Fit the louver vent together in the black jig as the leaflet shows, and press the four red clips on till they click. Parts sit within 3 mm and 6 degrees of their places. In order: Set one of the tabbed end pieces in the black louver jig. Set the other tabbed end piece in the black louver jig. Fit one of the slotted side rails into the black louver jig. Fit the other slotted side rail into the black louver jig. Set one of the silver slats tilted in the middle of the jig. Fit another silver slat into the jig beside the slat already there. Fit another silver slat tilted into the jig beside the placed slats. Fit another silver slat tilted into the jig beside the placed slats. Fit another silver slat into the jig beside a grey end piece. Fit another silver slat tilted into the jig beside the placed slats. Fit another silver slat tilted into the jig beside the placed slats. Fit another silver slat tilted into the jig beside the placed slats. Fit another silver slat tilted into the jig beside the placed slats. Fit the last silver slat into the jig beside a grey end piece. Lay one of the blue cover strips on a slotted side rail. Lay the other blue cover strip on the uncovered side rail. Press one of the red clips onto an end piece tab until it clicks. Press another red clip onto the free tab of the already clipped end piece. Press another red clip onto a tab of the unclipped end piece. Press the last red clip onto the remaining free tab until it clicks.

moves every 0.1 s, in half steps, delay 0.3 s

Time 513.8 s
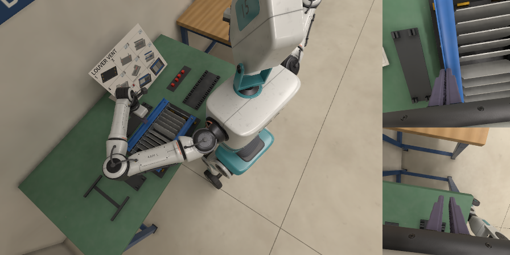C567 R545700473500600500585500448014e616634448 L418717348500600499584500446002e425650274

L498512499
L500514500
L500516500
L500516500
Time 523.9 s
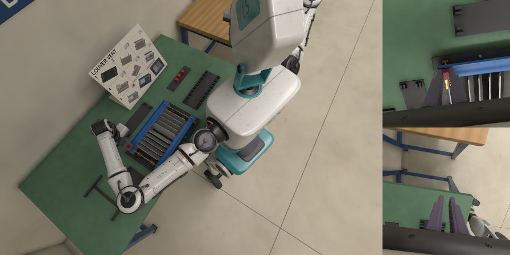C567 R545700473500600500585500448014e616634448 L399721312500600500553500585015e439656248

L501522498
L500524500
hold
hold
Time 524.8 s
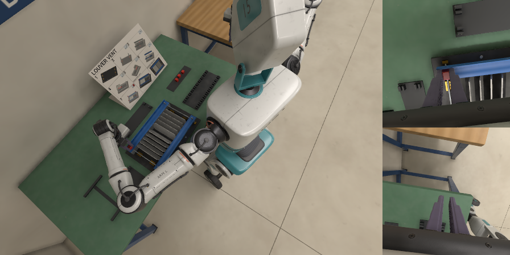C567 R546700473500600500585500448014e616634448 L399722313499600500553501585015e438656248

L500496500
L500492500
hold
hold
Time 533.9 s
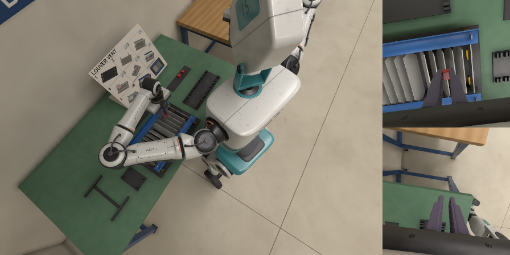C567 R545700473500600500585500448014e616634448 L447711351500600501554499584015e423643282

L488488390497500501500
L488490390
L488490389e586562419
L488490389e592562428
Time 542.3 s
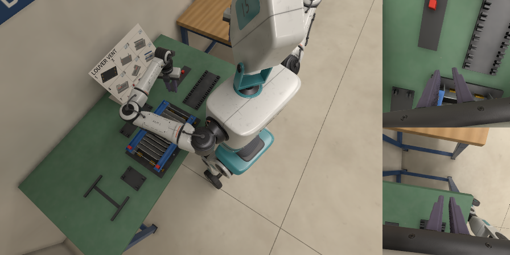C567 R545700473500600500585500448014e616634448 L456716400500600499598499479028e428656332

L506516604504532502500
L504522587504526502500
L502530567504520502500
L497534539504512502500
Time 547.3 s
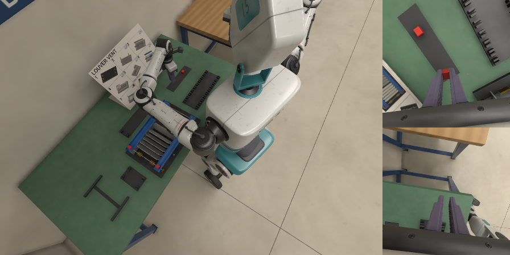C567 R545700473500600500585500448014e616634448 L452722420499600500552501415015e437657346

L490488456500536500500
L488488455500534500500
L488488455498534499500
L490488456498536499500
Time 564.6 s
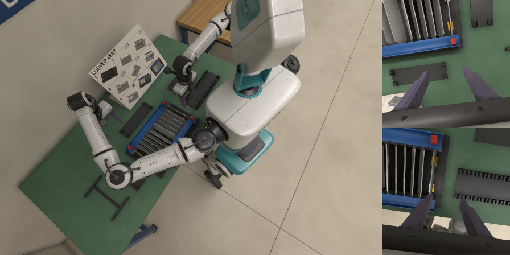C567 R478702374499600500553500585075e532626425 L388696326501600500446501416080e427652267

R489480540 L496498495
R496490520
hold
hold
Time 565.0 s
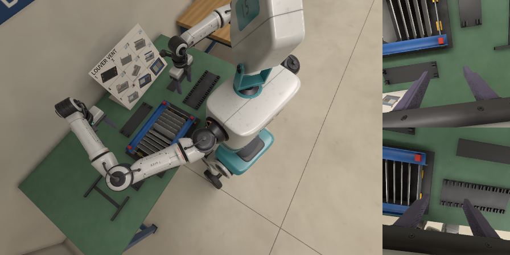C567 R475695390500600500553500585080e537626431 L383694321500600500446500416080e428652266

hold
hold
hold
hold
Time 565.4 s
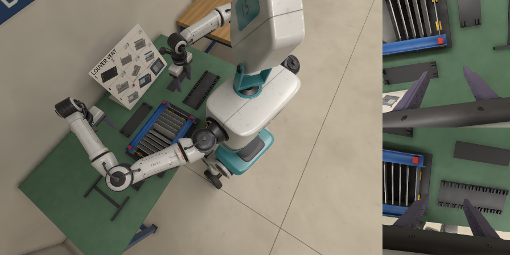C567 R474694391499600500553500585080e538626431 L383694321500600500446500416080e428652266

hold
hold
hold
hold
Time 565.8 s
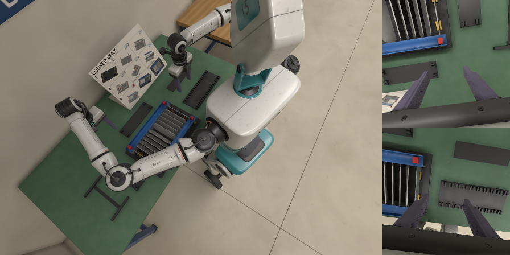C567 R474695391499600501553500585080e538626431 L383694321500600500446500416080e428652266

hold
hold
hold
hold
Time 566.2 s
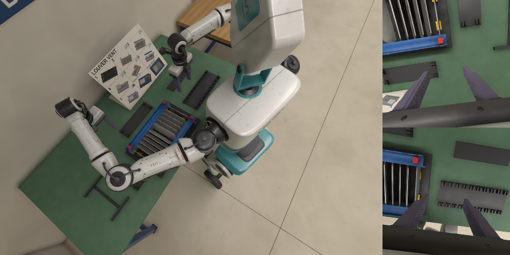C567 R474695391499600501553500585080e538626431 L383694321500600500446500416080e428652266

done
